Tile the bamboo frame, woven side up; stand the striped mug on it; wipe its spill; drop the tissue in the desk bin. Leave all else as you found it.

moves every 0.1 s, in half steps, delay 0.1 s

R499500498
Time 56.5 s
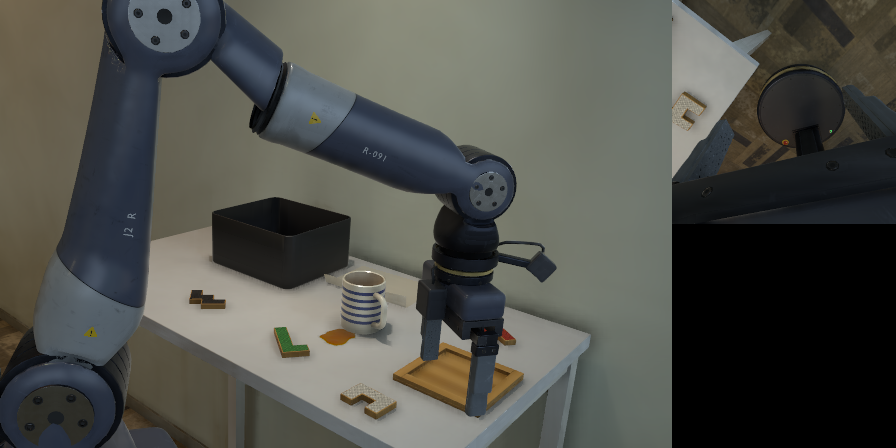C516 R536593413500600500527500404110e462497397

B501502504
B505506514
B510511527
B515516540
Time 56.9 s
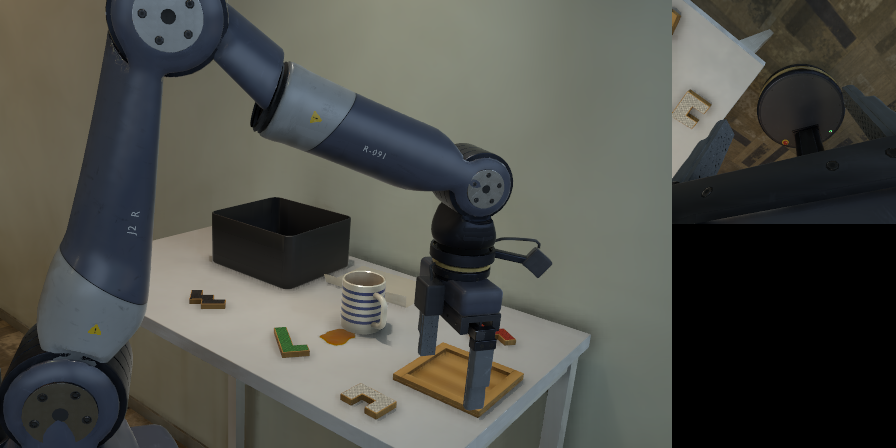C516 R536593418500600500530500404110e463497399

B519522552
B523526562
R499498503 B525529569
B526531573
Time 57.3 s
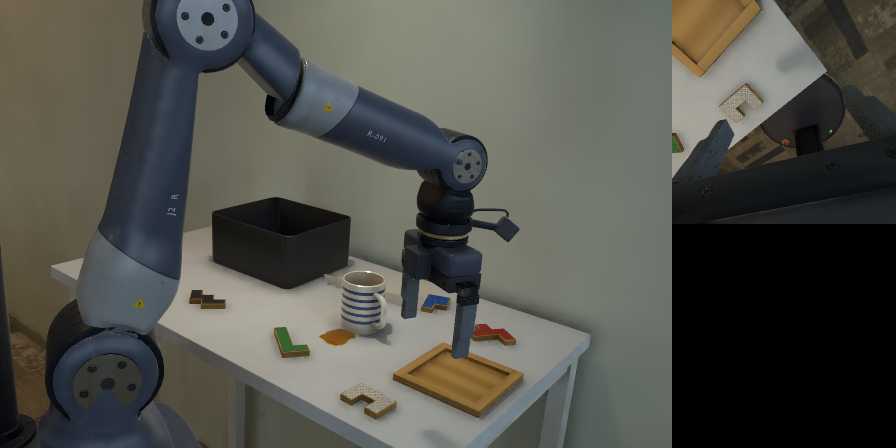C516 R535593448500600500545500411110e465497415

B526532575
B526531574
B524530570
B522527562
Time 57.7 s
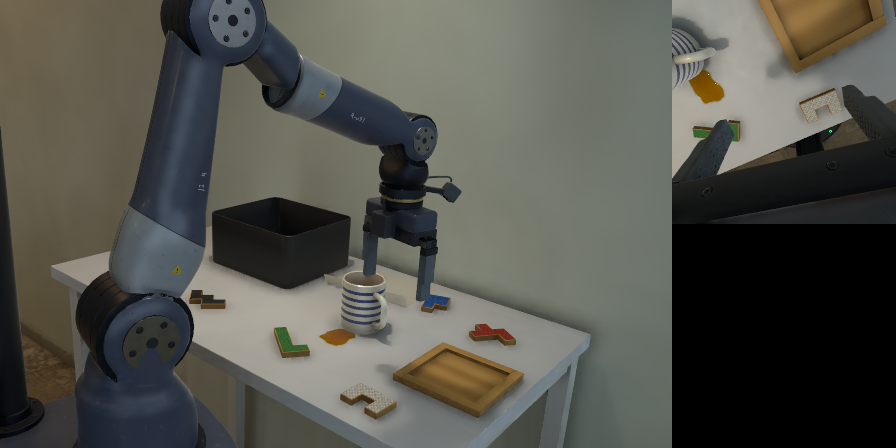C516 R525593489500600500564500423110e465497441

B520523555
B516518543
B511512531
B506507518
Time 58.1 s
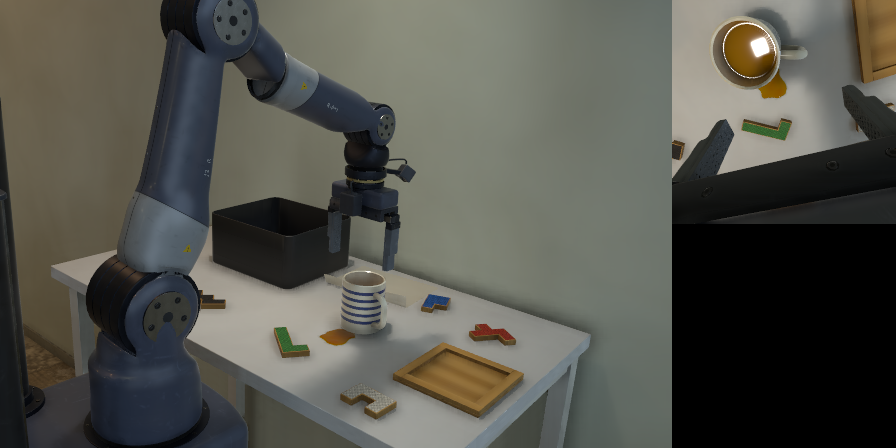C516 R513593514500600500575500433110e460497459

hold
hold
hold
hold
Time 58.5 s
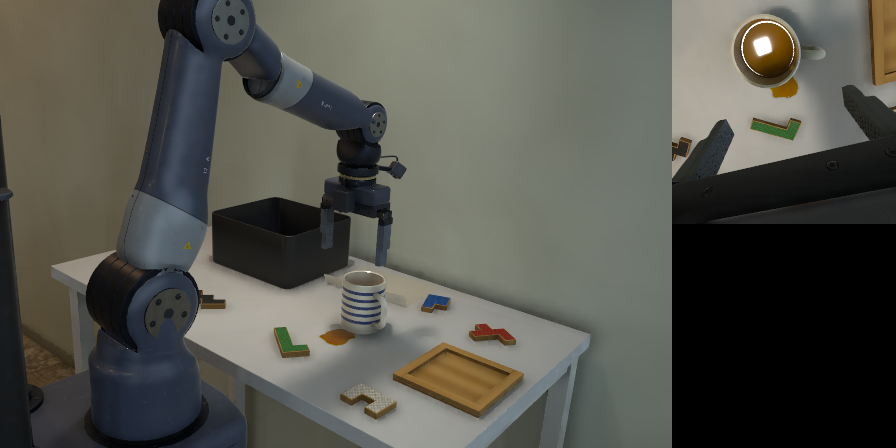C516 R511593517500600500576500435110e459497462

hold
R515500500500492500482
R533500501500482500500
R553502501500476500500
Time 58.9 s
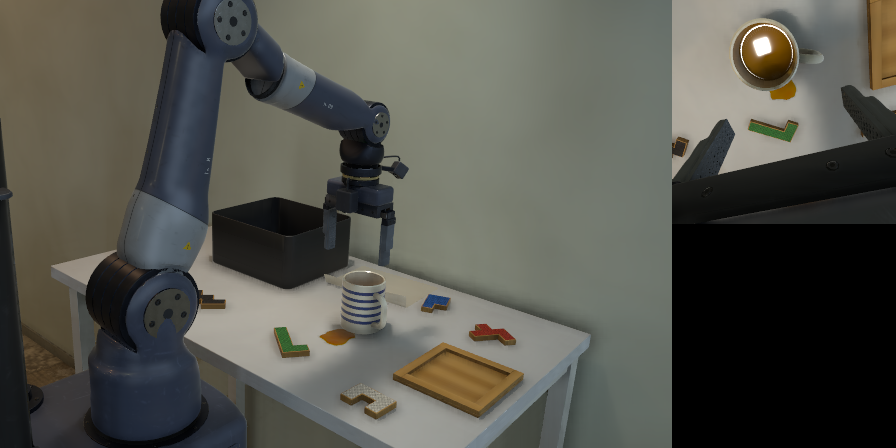C516 R514593517500600500579500438104e460497463

R568504502500472500500
R580504503500470500500
R587502506500468500500
R589504506500470500500
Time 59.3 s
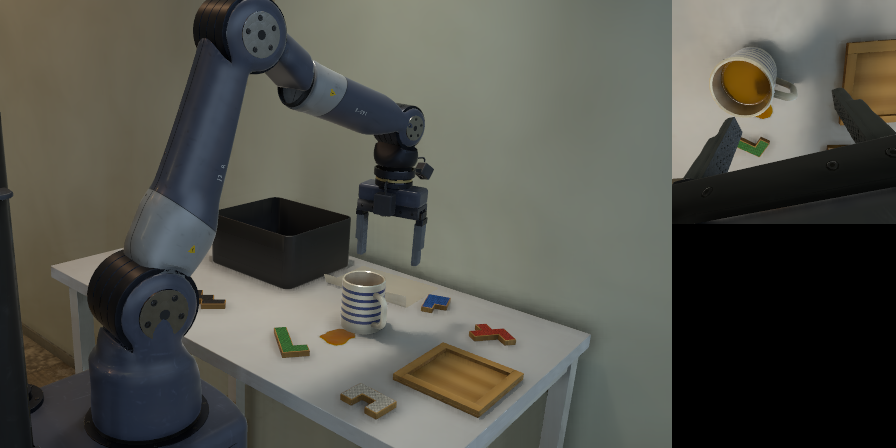C516 R529594518500600500590500457092e469501467

R589508506502470499500
R589516506501470497500
R587524506499470498500
R583534506500470500500
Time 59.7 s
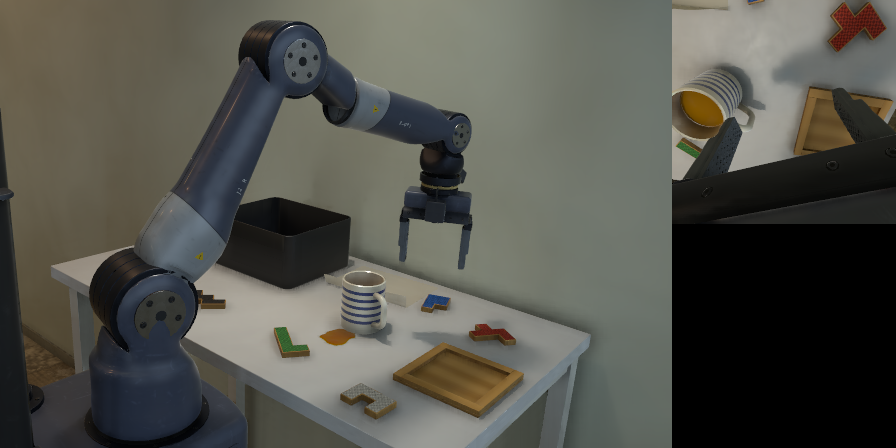C516 R549597520500600500598500478092e482509473

R580542505502470499500
R575550503501470497500
R569554503501470497500
R561552505499470498500
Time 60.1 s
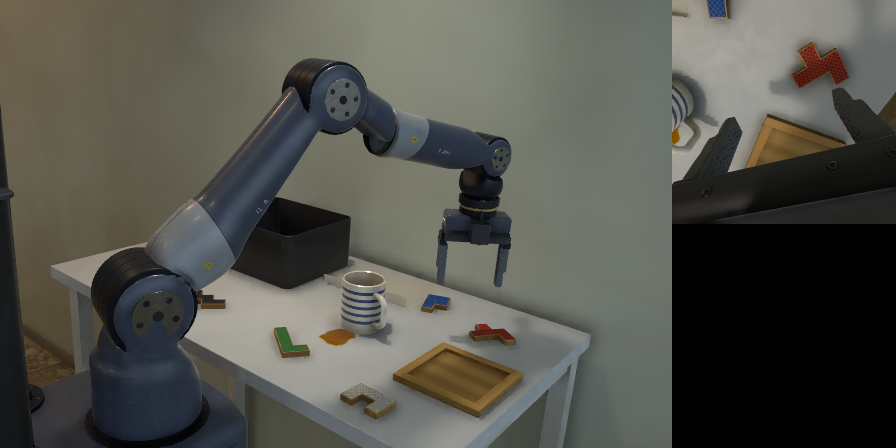C516 R566607521499600500600501501092e496521478

R554548503500470500500
R540538502502474499500
R528526499501480497500
R513512499
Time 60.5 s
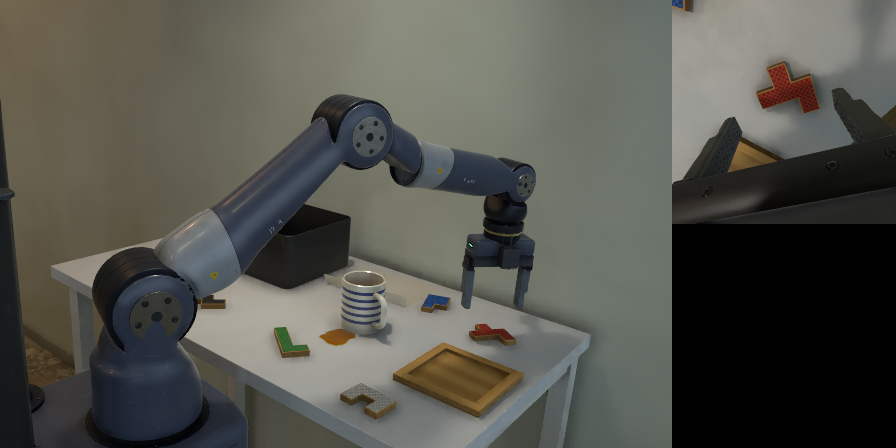C516 R577616521499600500597501522092e506533481

R502502499500496500500
R498498501
hold
R497502499
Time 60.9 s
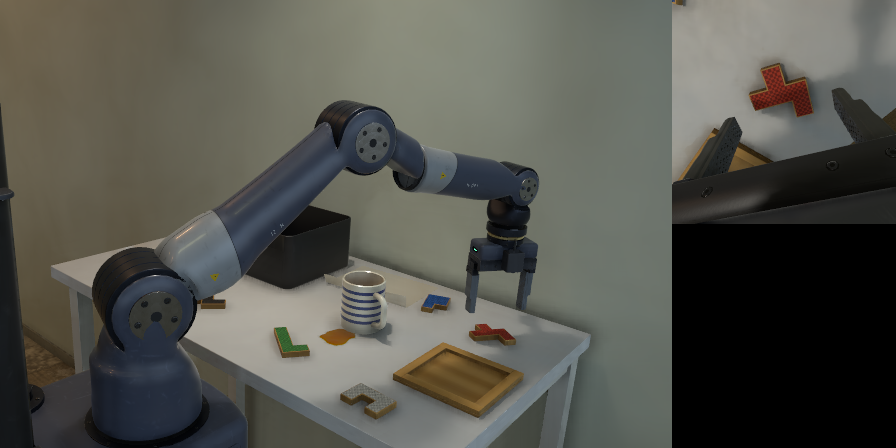C516 R578617522499600500597501526092e508535481

R495520498
R492540497
R492550497
R492546497
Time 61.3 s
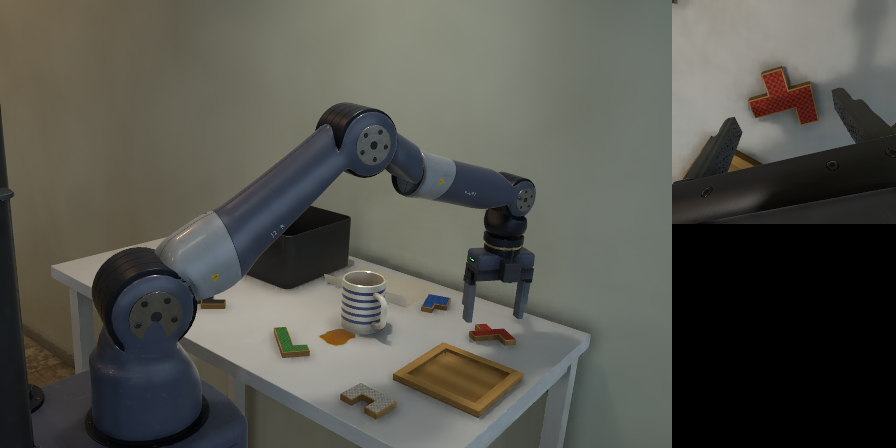C516 R577623521499600500597501526092e508536482

R495528498
hold
R497498499
hold
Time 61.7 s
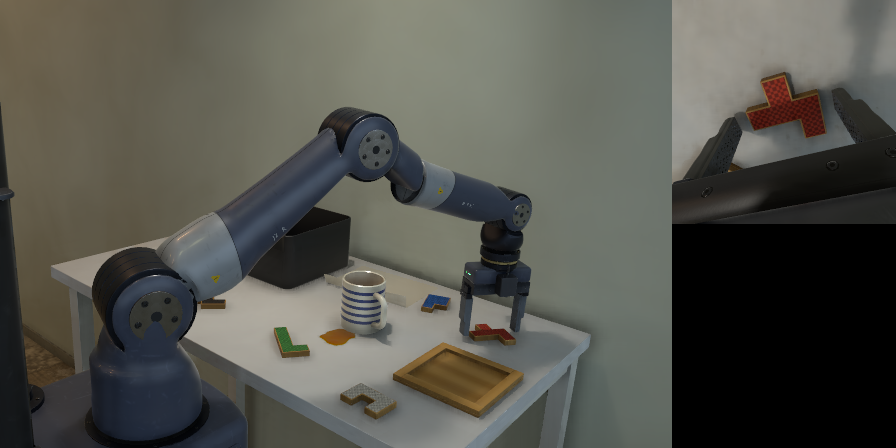C516 R577629521500600500597500526092e509537482

R499498498500500500492
R499502498
R497506499
R497508499
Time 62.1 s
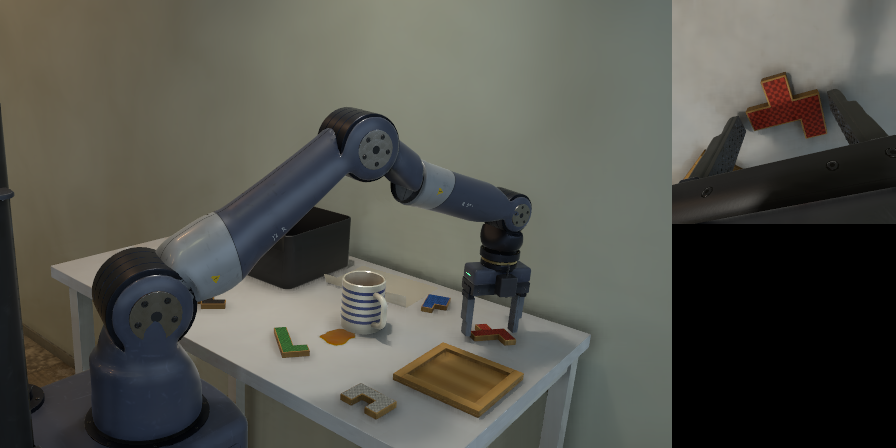C516 R576629521499600500597501526084e509538482

R497506499499500498500
R497504499
R497502499
R499502498
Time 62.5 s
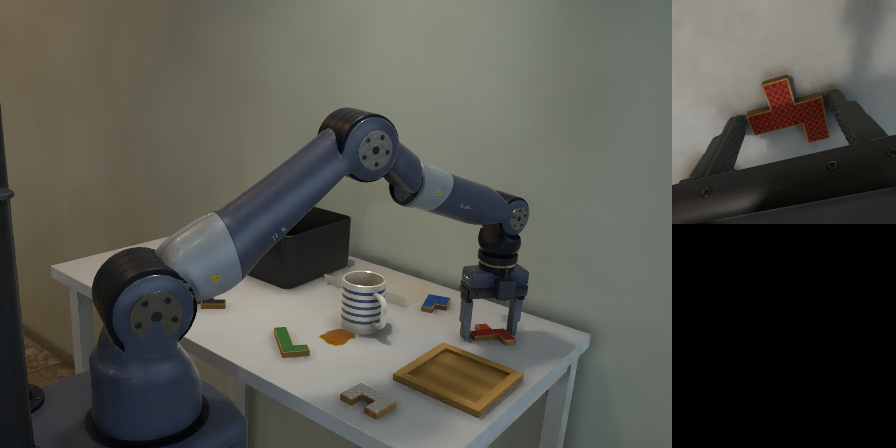C516 R576631521500600499597500526084e509538483

R499502498
R499502498
R499502498
R499502498
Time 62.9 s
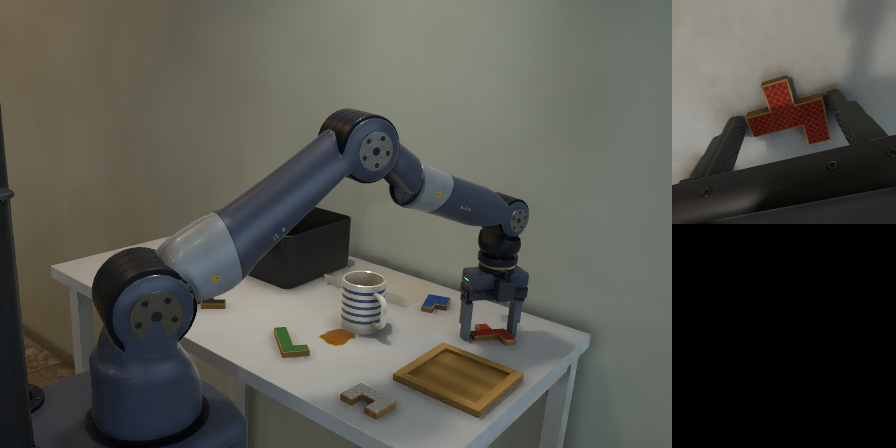C516 R576631521500600499597500526084e509538483

R499504498
R499498498
hold
hold
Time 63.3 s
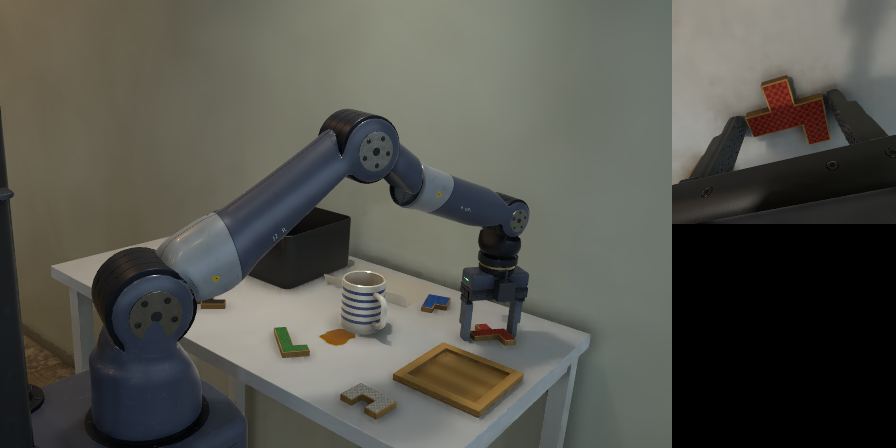C516 R576631521500600500597500526084e509538483

R497498499
hold
hold
R497492499
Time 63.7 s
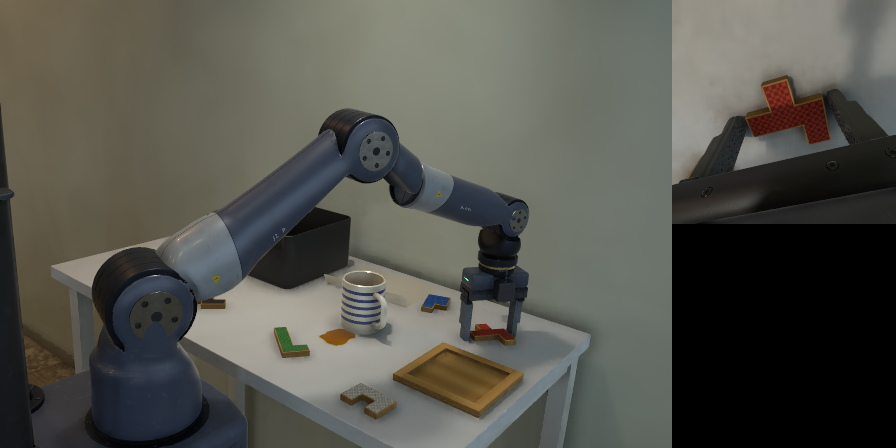C516 R576631521500600499597500526084e509538483

R498488496500500500497
hold
R499496498500500500497
hold
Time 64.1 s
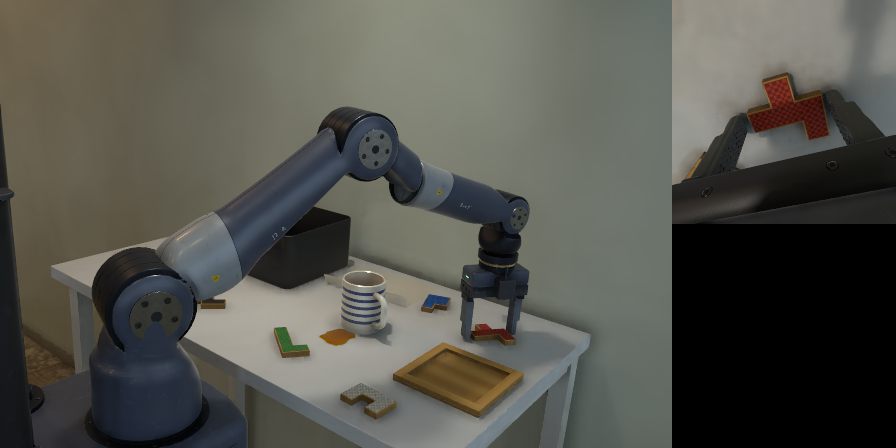C516 R576630521500600499597500526079e509537483

R497498499500500500497
hold
R499498498500500500497
hold
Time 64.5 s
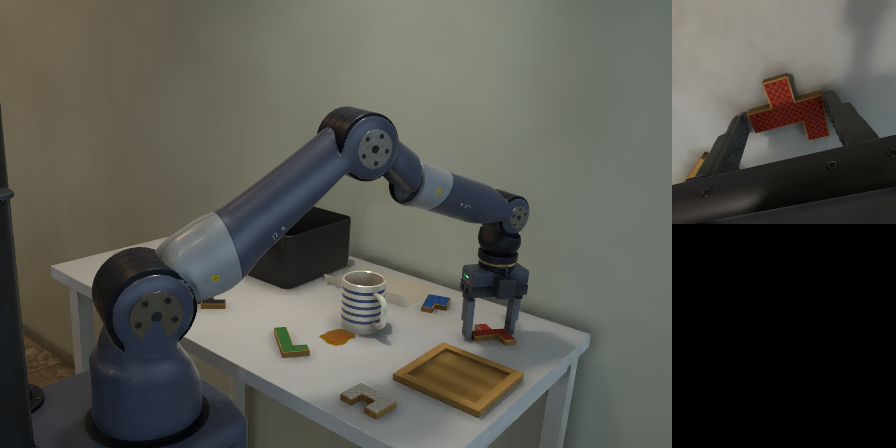C516 R576630521500600499597500526073e509537483

R499498498500500500497
hold
R499498498502500499497
hold
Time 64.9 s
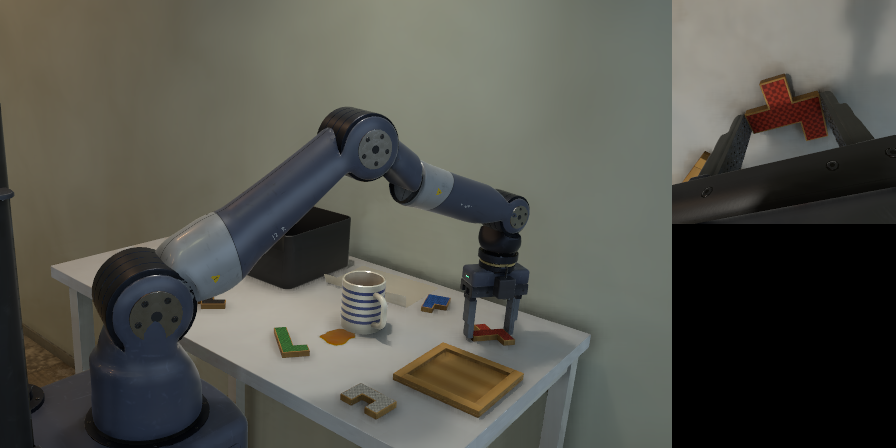C516 R576630521500600499597500526071e509537483

R497498499500500500497
hold
R498500501500500500497
hold
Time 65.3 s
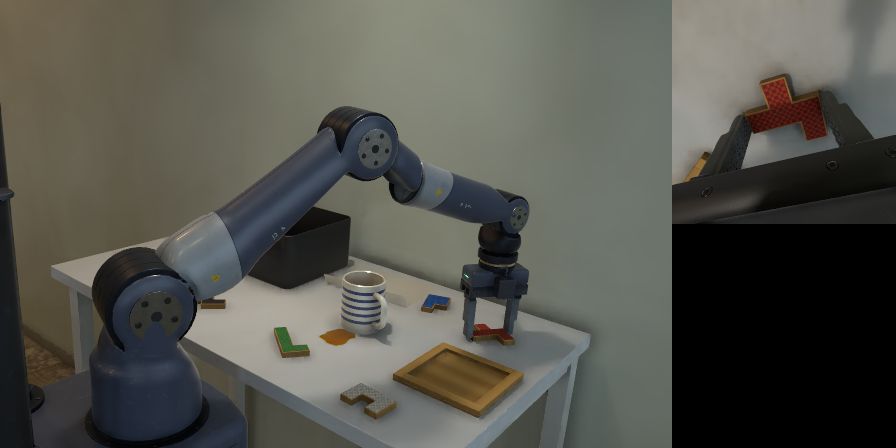C516 R576630521500600500597500526071e509537482

hold
R499494498
R499490498
R499482498
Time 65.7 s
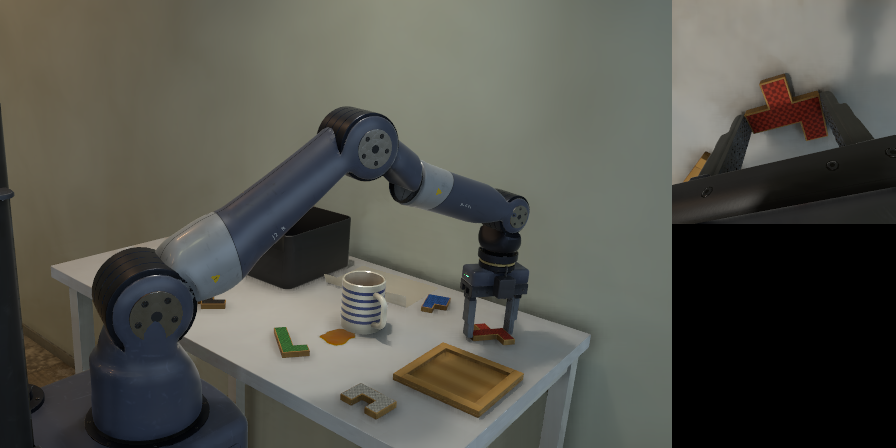C516 R576629521500600499597500526071e509537483

R499478498500502500500
R499474498500510500500
R498474496500520500500
R498472494500530500500
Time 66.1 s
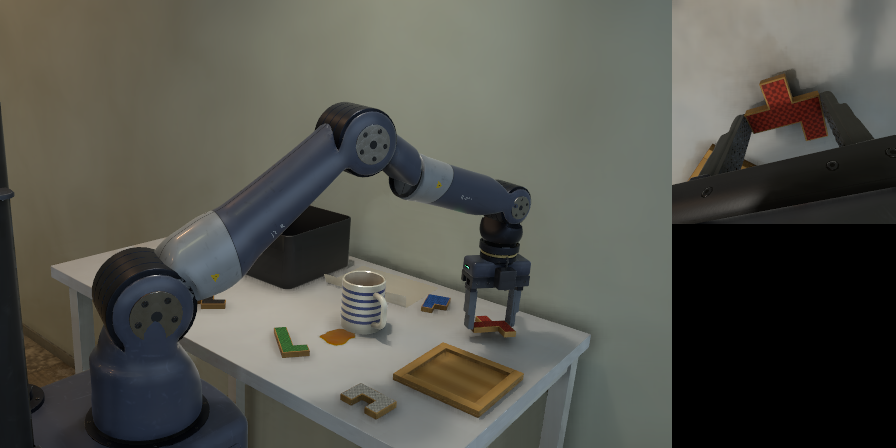C516 R576625521500600499598500521071e508536482

R497472493500536500500
R495474489500536500500
R494478485500536500500
R492482482500536500500
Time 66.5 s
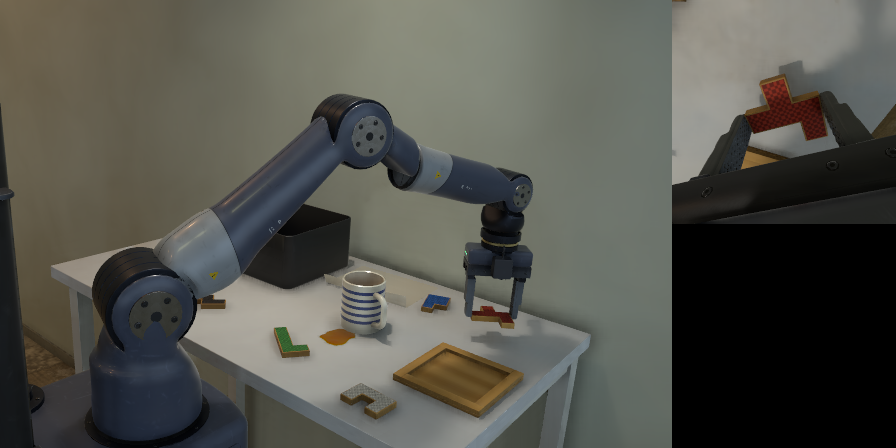C516 R575619519500600499600500494071e506533481

R491484480500536500500
R490490476500536500500
R489492474500536500500
R489494474500536500500
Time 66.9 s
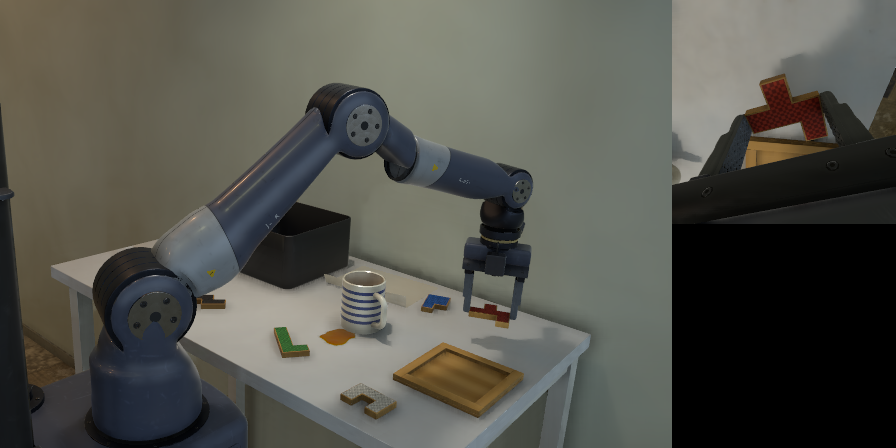C516 R574617515500600500595500467071e504529478

R489498474500536500500
R489498474500536500500
R489498474500534500500
R491498473500536500500
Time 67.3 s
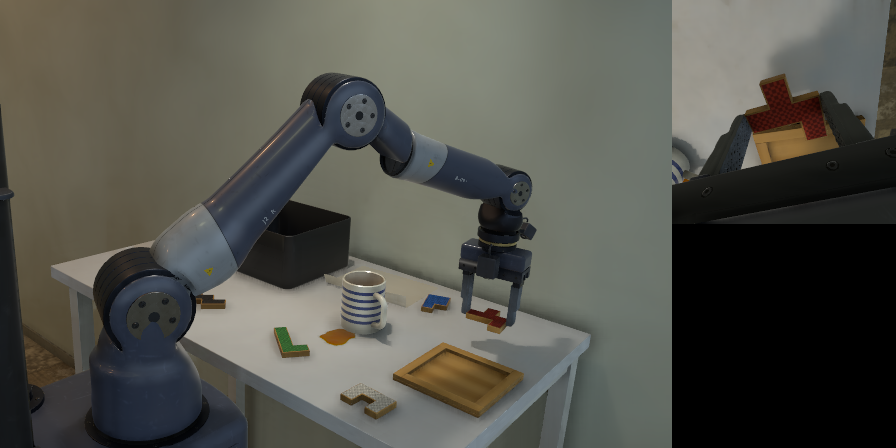C516 R572617510500600500582500443071e503525475

R491500473500536500500
R489500474500536500500
R490498476499536498500
R489498474499536498500
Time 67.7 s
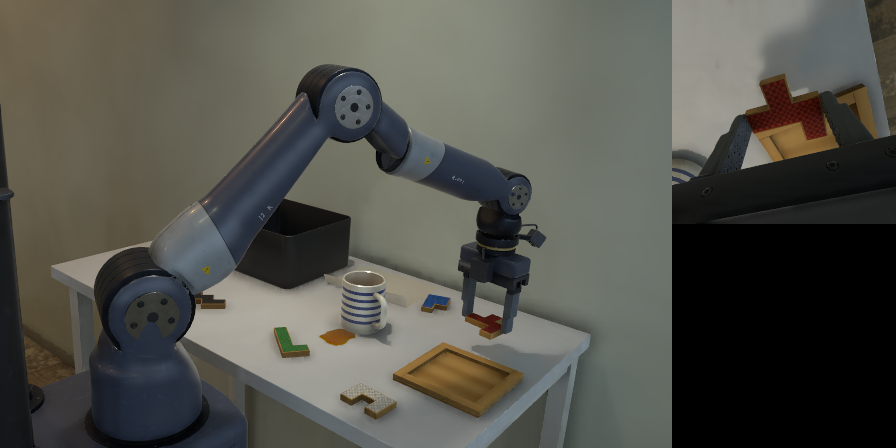C516 R570617504500600500564500423071e501522472

R488498472500536500500
R491498473500536500500
R489500474500536500500
R489500474500536500500
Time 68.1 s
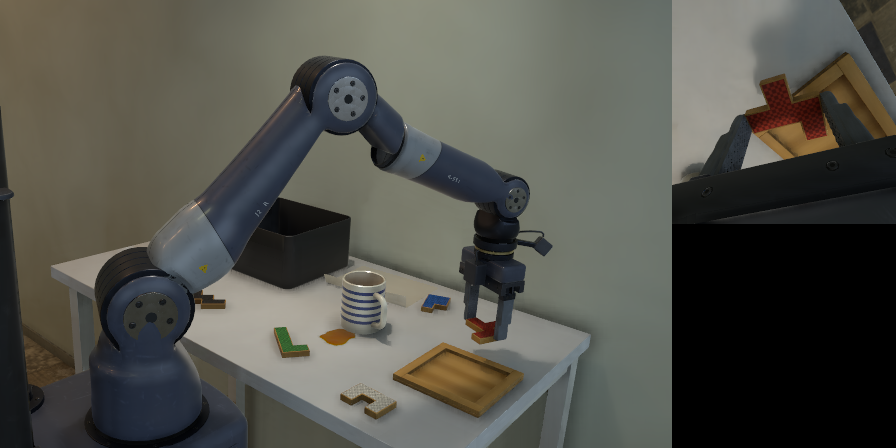C516 R568617499500600499540499408071e499519469

R489498474500536500500
R489500474500536500500
R491500473500536500500
R491498473500536500500
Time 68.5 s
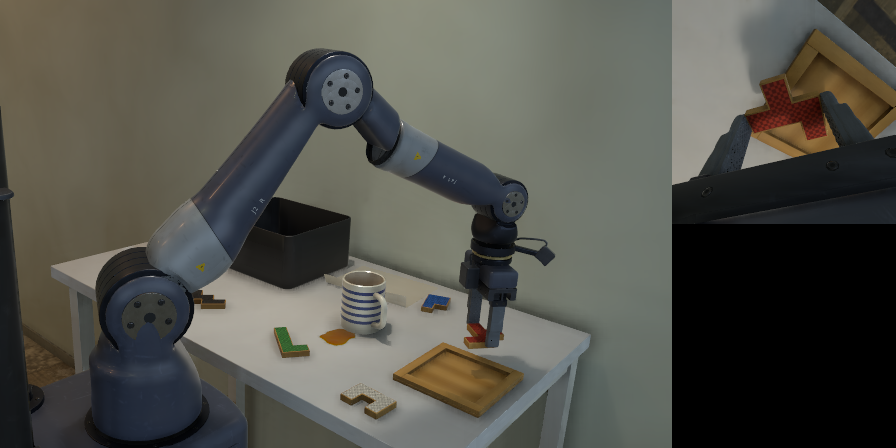C516 R566617493500600499514499401071e498517467

R490498476500536500500
R490500476500536500500
R491500473500536500500
R491498473500536500500
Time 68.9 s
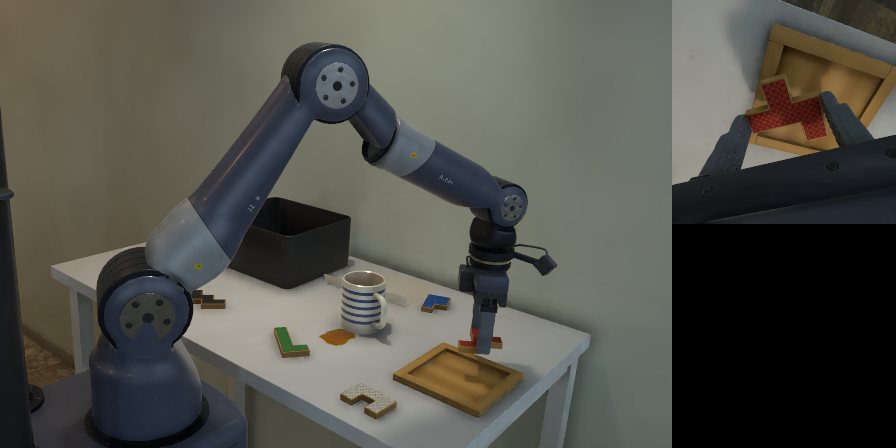C516 R564617488500600500486500401071e496515464

R490498476499536498500
R490500476499536498500
R489498474500536500500
R492498475500536500500
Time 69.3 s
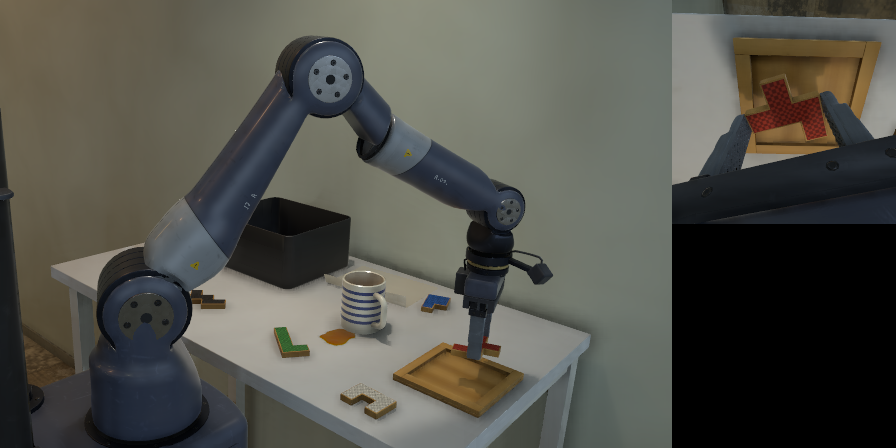C516 R562617483500600499460499409071e494513461

R493500479500534500500
R493500483500530500500
R495498489500526500500
hold
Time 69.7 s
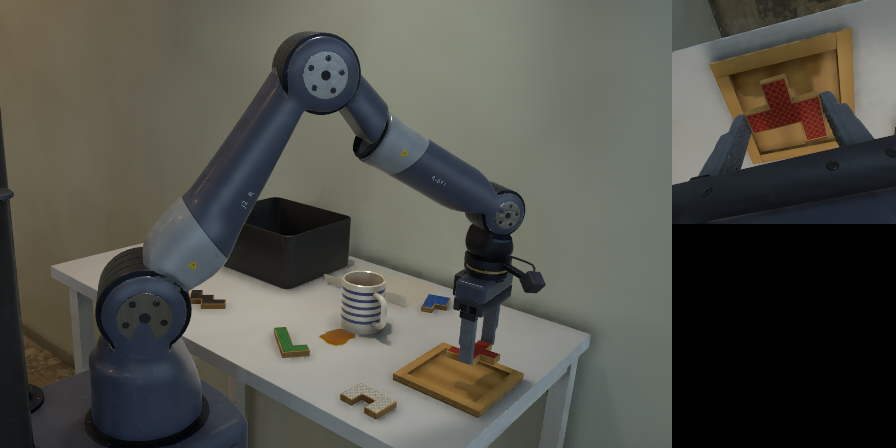C516 R560617479500600499439500421071e493511459

R497500497500504500500
hold
hold
hold
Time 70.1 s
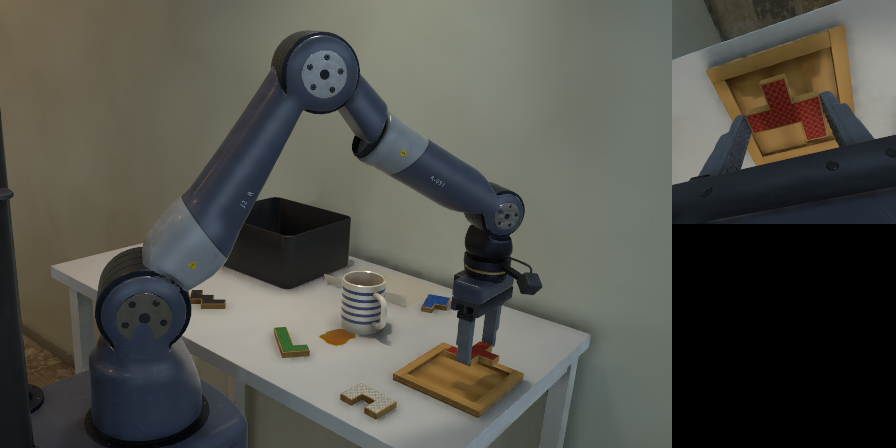C516 R560617478500600499435500424071e493511459

hold
hold
R497498499
hold
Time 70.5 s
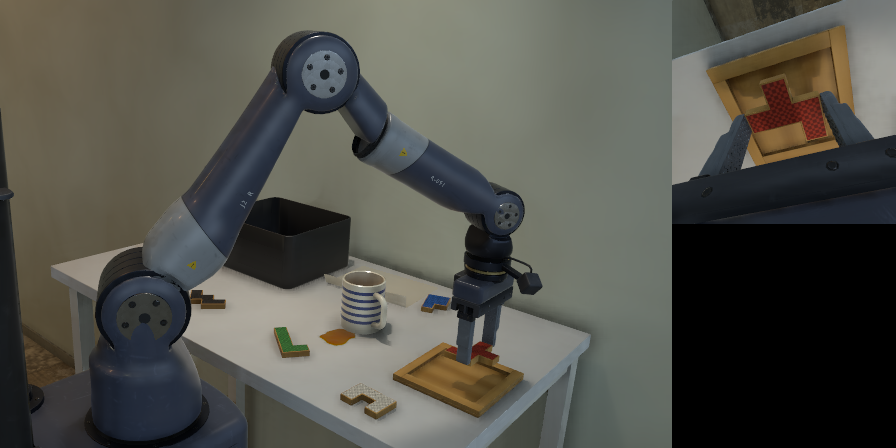C516 R560617478500600499435500424071e493511459

hold
hold
R499516498
R500534496
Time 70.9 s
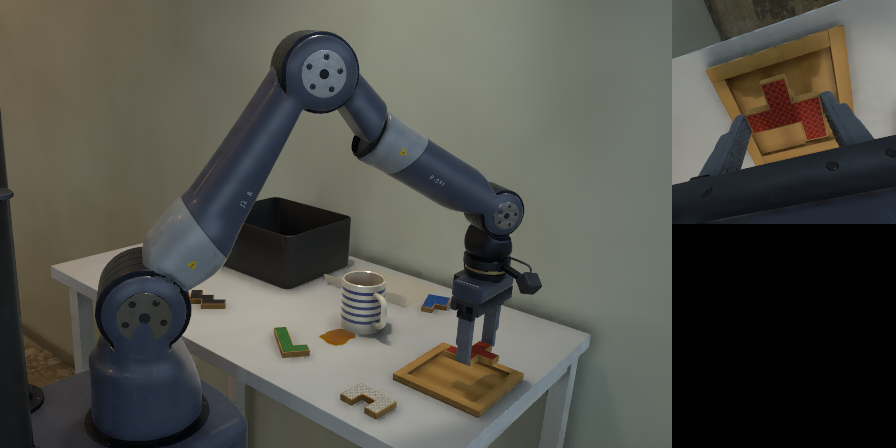C516 R560618478500600499435500424071e493511459

R500540496
R498536496
R498522496
hold
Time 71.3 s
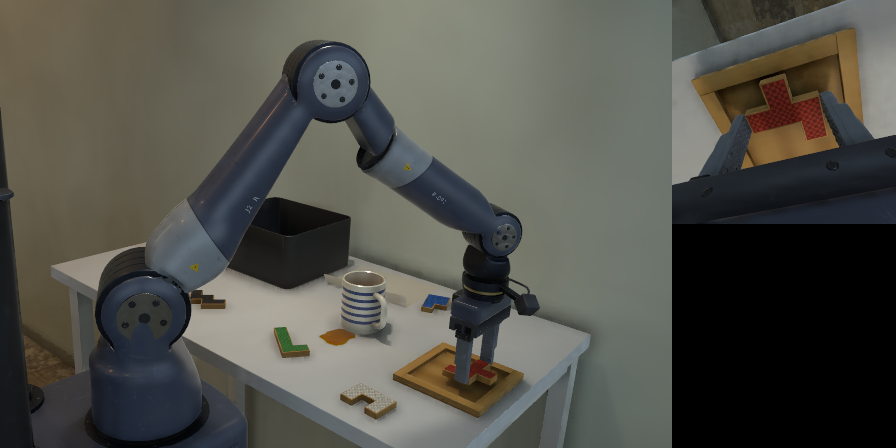C516 R560626478500600499435499424071e496514460

hold
hold
R497500499
R497502499
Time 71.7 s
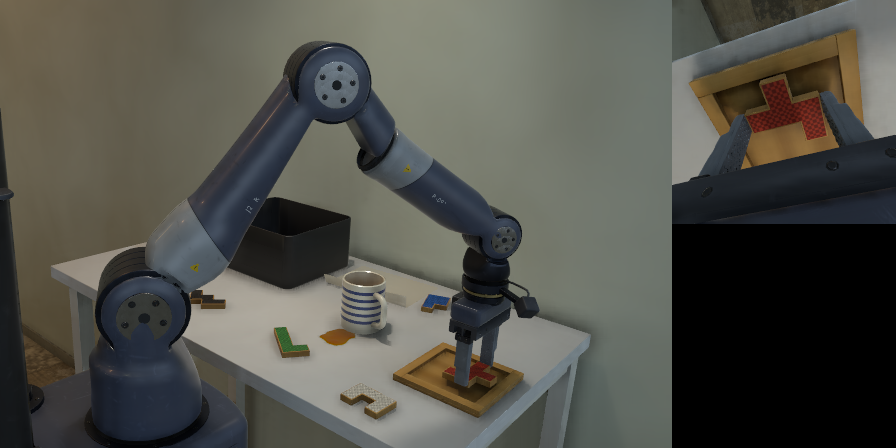C516 R560626477500600499435500424071e497514460

R500502500
R500502500
R498502501
R497502499
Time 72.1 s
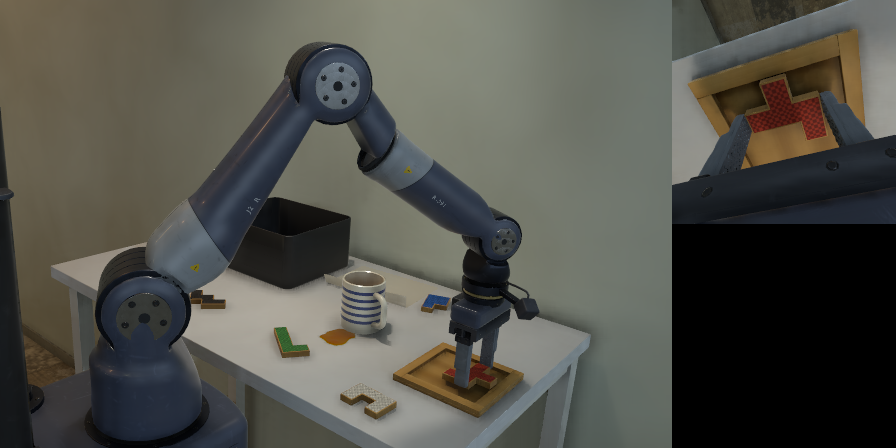C516 R560627478500600499435500424071e497515460

R497502499
R499504498
hold
R500502500
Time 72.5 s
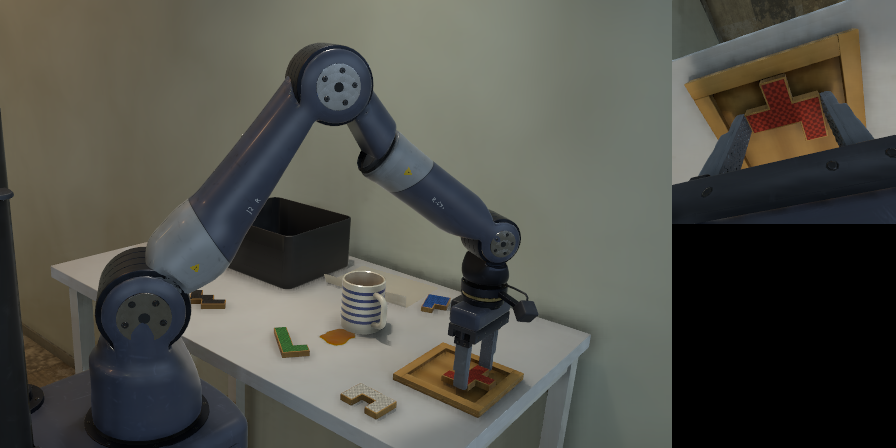C516 R560628477500600499435499424071e497515460

hold
hold
R499500498
hold
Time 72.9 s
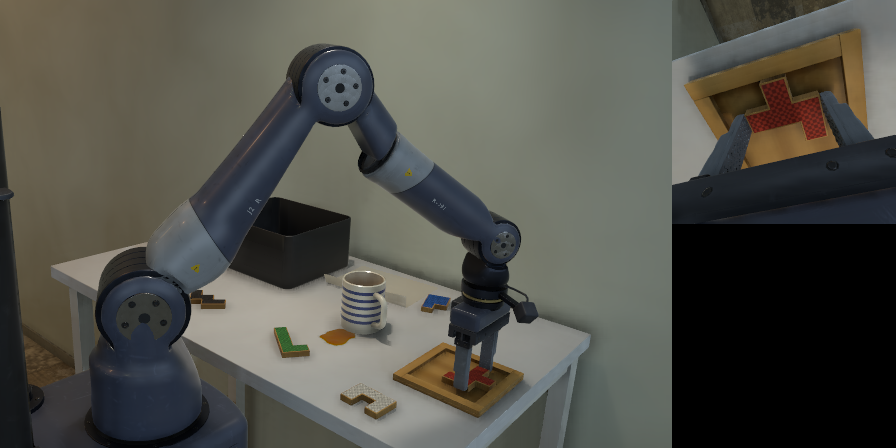C516 R560628478500600499435500424071e498515460

hold
hold
hold
hold
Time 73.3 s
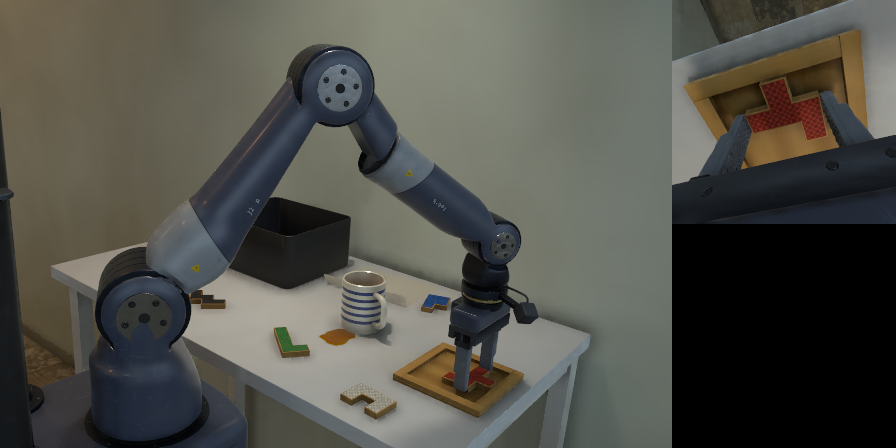C516 R560628477500600499435500424071e498515460

R497500499
hold
R499502498
hold
